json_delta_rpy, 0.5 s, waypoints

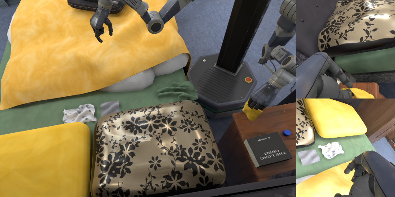R 536 -480 362, 0 0 -100, 99 -17 0, 29, tips 15 16 124, 15 77 125, 6 43 74, -10 40 66, -21 39 60. L 394 250 164, 16 -5 -99, -95 26 -17, 0, tips 14 -30 124, 19 -43 123, 6 -45 63, -10 -43 56, -22 -42 51. Camera 955 196 1013, -33 -38 -86, -60 79 -12

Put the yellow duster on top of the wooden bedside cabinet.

{"right": {"position": {"x": 0.0, "y": -0.2, "z": 0.0}, "grip": 0.30, "thumb": {"thumb_x": -0.7, "thumb_y": -0.1, "thumb_z": -0.6}, "index": {"index_x": -0.4, "index_y": -0.5, "index_z": 0.4}, "middle": {"middle_x": 0.0, "middle_y": 0.1, "middle_z": 0.8}, "ring": {"ring_x": -0.1, "ring_y": 0.7, "ring_z": -0.3}, "little": {"little_x": 0.4, "little_y": 0.5, "little_z": -0.5}}, "left": {"position": {"x": 2.4, "y": 64.5, "z": -47.6}, "rotation": {"roll": 0.1, "pitch": -0.5, "yaw": 4.6}, "thumb": {"thumb_x": 2.6, "thumb_y": -18.4, "thumb_z": -6.0}, "index": {"index_x": 1.6, "index_y": 12.4, "index_z": -6.5}, "middle": {"middle_x": 0.0, "middle_y": 0.0, "middle_z": -0.1}, "ring": {"ring_x": -0.1, "ring_y": -0.3, "ring_z": -0.2}, "little": {"little_x": 0.7, "little_y": 0.9, "little_z": 0.8}}}
